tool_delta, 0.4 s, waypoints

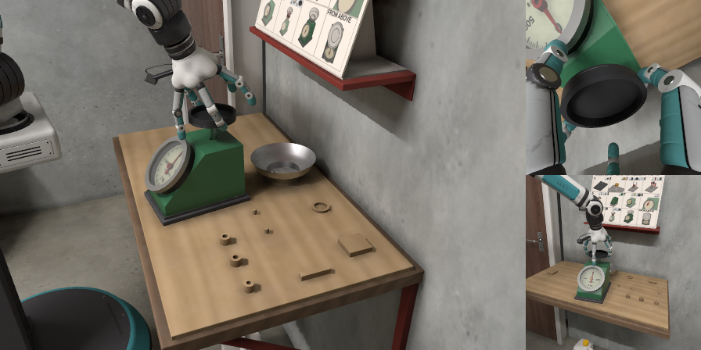R -104 386 958, 37 91 20, 80 -42 44, 153, tips 0 -94 145, 56 -17 149, 47 64 147, -47 65 147, -57 -17 149. Base. Camera 604, -1 50 87, 100 1 0

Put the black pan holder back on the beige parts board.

R500499495493500500501t500497499i484502499m500500500r500500500l516502499 B500501500
